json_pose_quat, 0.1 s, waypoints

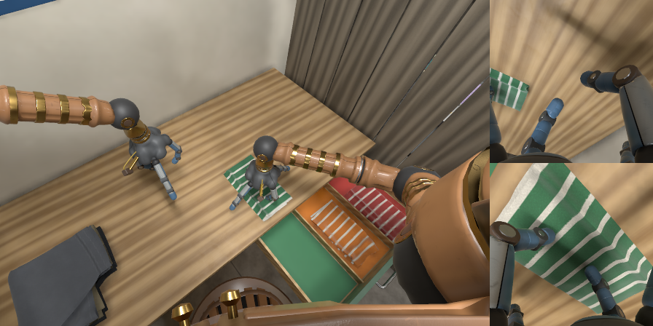R 521 -200 845, 0 0 -100, 92 38 0, 70, tips 0 -45 179, 145 0 157, 0 45 178, -146 0 157. L 638 139 997, 5 -13 -99, -13 98 -13, 44, tips 0 32 179, 146 0 157, 0 -32 179, -146 0 157. Base. Head -15 57. Camera 105 -18 1739, 52 -14 -84, -26 -97 0
{"right": {"position": [0.521, -0.200, 0.845], "rotation": [0.001, 0.555, 0.832, -0.001], "gripper": 0.070, "thumb": [0.000, -0.045, 0.179], "index": [0.145, 0.000, 0.157], "middle": [0.000, 0.045, 0.178], "ring": [-0.146, 0.000, 0.157]}, "left": {"position": [0.638, 0.139, 0.997], "rotation": [0.021, -0.065, 0.996, -0.065], "gripper": 0.044, "thumb": [0.000, 0.032, 0.179], "index": [0.146, 0.000, 0.157], "middle": [0.000, -0.032, 0.179], "ring": [-0.146, 0.000, 0.157]}, "base": [0.000, 0.000, 0.000], "head": [-0.261, 0.995]}

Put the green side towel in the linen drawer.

{"right": {"position": [0.521, -0.199, 0.841], "rotation": [0.002, 0.551, 0.834, -0.002], "index": [0.145, 0.000, 0.158]}, "left": {"position": [0.638, 0.139, 0.998], "rotation": [0.022, -0.065, 0.995, -0.068], "thumb": [0.000, 0.031, 0.179], "index": [0.146, 0.000, 0.158], "middle": [0.000, -0.031, 0.179]}, "head": [-0.268, 0.996]}
